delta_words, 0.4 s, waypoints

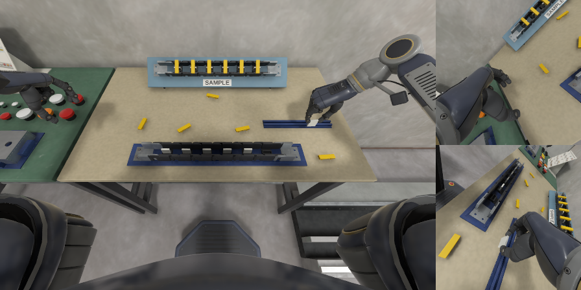R 329 430 368, 5 100 0, -100 5 0, 12, tips 15 27 124, 16 65 125, 6 44 64, -10 41 57, -21 40 52. L -435 338 332, 0 100 0, -18 0 -98, 64, tips 15 -7 125, 24 -86 126, 6 -86 126, -10 -40 66, -21 -40 59. Base. Head 0 58. Camera 1371, 0 85 53, 100 0 0

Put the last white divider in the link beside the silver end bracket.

R left 91 down 1 near 49 tipnear 1 tipright 2 close 12t501511498i501490497m500501499r499503499l500502498 L right 0 tipaway 0 open 1t500500500i500500500m500500500r500500500l500500500 B500500500 E499499
